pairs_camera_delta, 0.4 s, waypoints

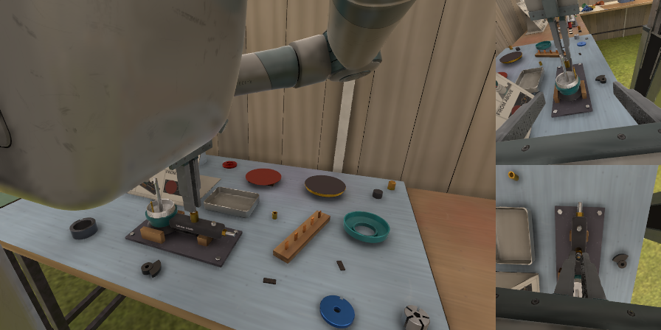R -126 88 595, 2 90 43, -47 39 -80, 11. L -342 49 633, 85 50 -16, -39 40 -83, 128. Base. Camera 431, -2 -91 -42

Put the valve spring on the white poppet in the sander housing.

R: position x=+0 y=+5 z=+2 grip=-2 | L: position x=+0 y=+0 z=+0 | base forward=+0 left=+0 turn_left=+0.0
